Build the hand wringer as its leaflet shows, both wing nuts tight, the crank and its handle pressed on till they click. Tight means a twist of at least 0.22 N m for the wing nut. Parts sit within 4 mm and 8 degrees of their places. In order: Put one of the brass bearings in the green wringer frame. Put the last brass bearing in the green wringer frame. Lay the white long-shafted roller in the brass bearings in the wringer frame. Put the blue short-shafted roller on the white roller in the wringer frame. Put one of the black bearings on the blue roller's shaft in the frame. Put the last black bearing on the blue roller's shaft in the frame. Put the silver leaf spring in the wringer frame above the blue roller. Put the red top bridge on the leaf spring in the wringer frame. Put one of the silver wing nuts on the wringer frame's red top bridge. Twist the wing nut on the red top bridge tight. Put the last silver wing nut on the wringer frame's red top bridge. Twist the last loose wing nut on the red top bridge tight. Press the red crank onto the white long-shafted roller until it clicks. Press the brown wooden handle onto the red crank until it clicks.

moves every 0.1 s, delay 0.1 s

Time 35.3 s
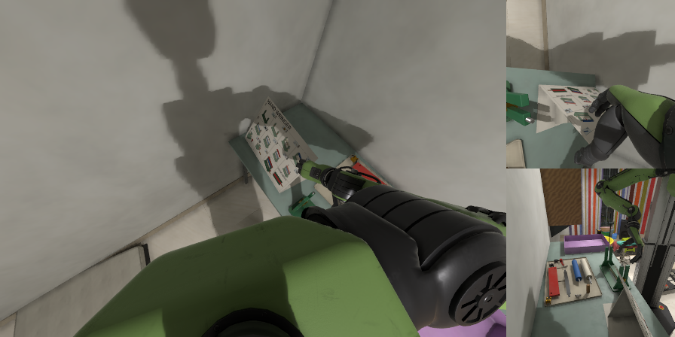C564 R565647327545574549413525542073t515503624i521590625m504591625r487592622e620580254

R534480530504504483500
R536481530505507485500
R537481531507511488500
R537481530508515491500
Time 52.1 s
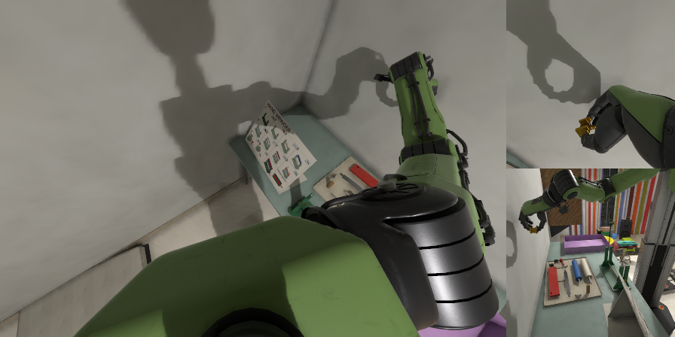C564 R652614377540588476580479556023t515529624i521566625m504566625r487562621e605583301

hold
B499500500
B490500500
B479500500
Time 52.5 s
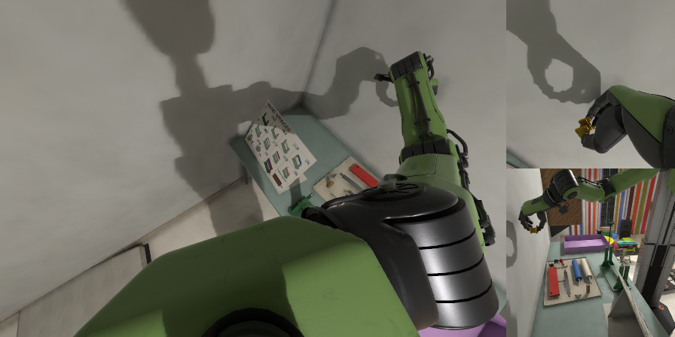C564 R652614377540588476580479556022t515529624i522566625m504566625r487562621e605583301

B475500499
R501497494 B482500498
hold
B499500500
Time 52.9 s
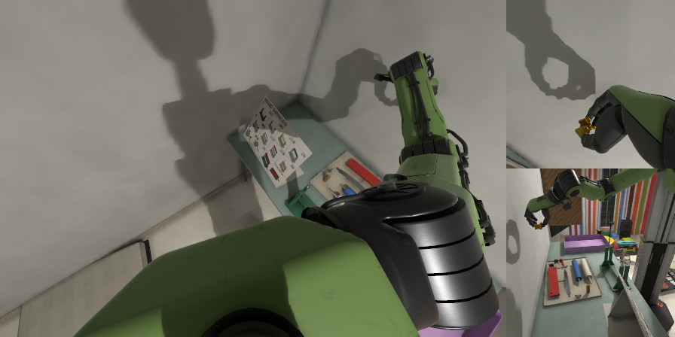C564 R652613378540588476580479556022t514529624i522566625m504566625r487562621e604584304

B499500501
B498500501
B497500501
B495500500
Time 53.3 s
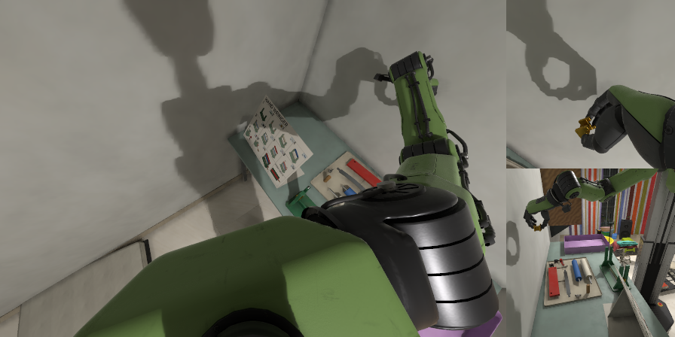C564 R652614377540588475580479556022t514529624i522566625m504566625r487562621e605583300

B494500500
B494500500
B493500500
B493500500
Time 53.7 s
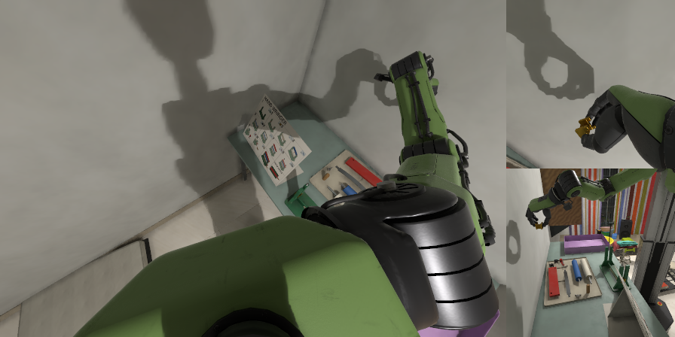C564 R652614377540588476580479556022t514529624i522566625m504566625r487562621e605583301

B492500500
B491500499
B491500499
B490500500
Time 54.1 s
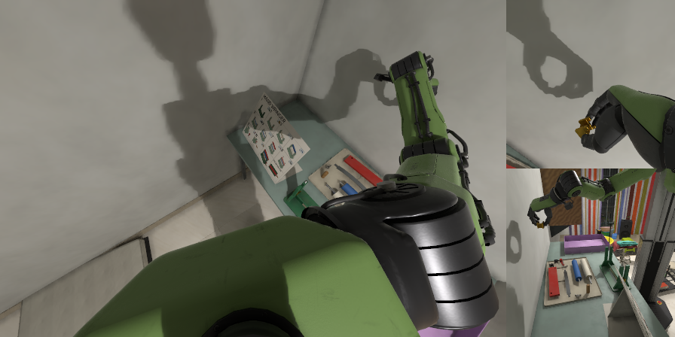C564 R652614377540588476580479556022t514529624i522566625m504566625r487562621e604583302

B490500500
B490500500
Rt502511498i499494499m500496499 B490500500
B489500500
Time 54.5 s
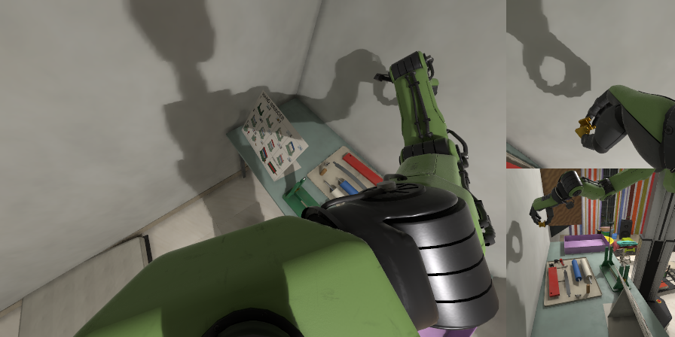C564 R652614377540588476580479556022t514529624i522566625m504566625r487562621e604583301

B489500500
B489500500
B490500500
B490500499
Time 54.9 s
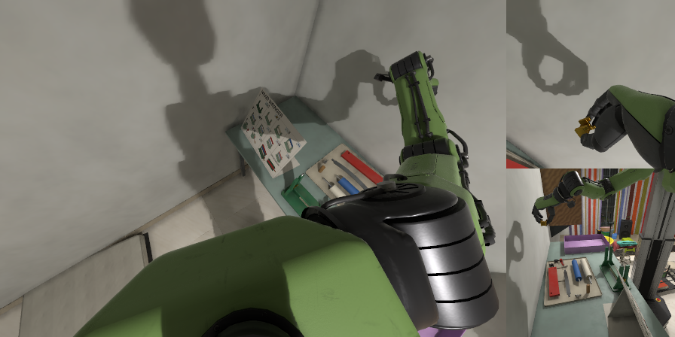C564 R652614377540588476580479556022t515529624i521566626m504566625r487562621e604583302

B490500499
B490500500
B491500500
B492500500
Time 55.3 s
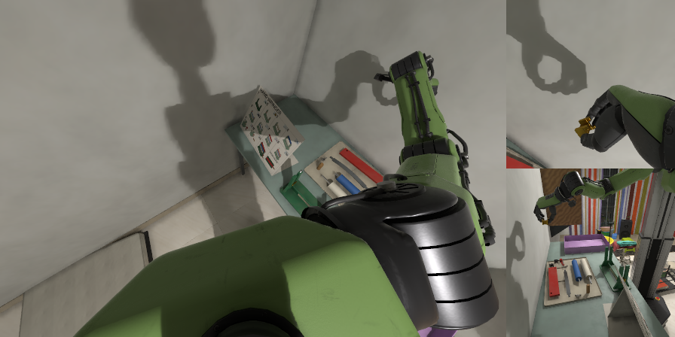C564 R652614377540588476580479556022t515529624i521566626m504566625r487562621e604583302

Rt500511497 B492500500
B492500500
B493500500
B494500500
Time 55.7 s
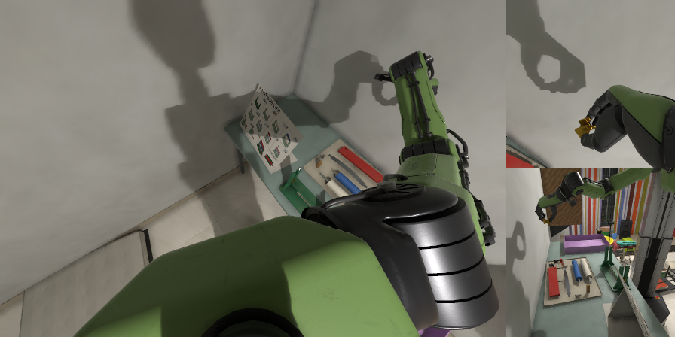C564 R652614377540588476580479556022t515529624i521566626m504566625r487562621e605583301

B495500500
B496500500
B497500500
B498500500
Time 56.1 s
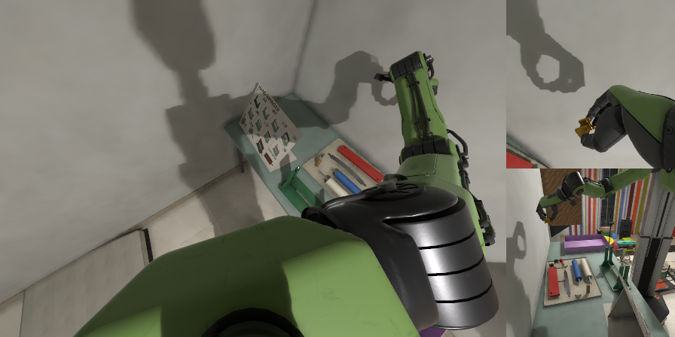C564 R652614377540588476580479556022t515529624i521566626m504566625r487562621e605583301

hold
B499500500
hold
hold
